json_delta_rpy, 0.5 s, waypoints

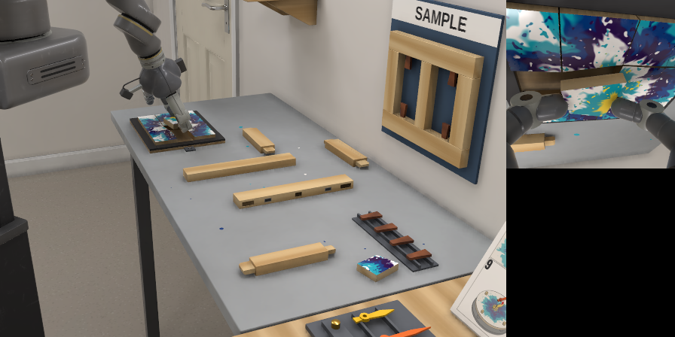R 589 58 860, 39 -7 -92, 55 82 17, 42, tips 0 -35 158, 30 126 155, 0 31 160, -30 122 160. Base. Camera -577 -792 1355, 80 44 -40, 48 -88 0

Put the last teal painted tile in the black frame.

{"arm": {"position": {"x": -0.4, "y": 1.8, "z": -7.3}, "rotation": {"roll": -0.3, "pitch": -1.1, "yaw": 0.0}, "grip": 0.18, "thumb": {"thumb_x": 0.0, "thumb_y": 11.7, "thumb_z": -4.8}, "index": {"index_x": 0.0, "index_y": -0.4, "index_z": 0.5}, "middle": {"middle_x": 0.0, "middle_y": -19.0, "middle_z": -7.8}, "ring": {"ring_x": 0.0, "ring_y": 3.2, "ring_z": -3.1}}, "base": {"forward": 0.1, "left": 0.0, "turn_left": 0.0}}
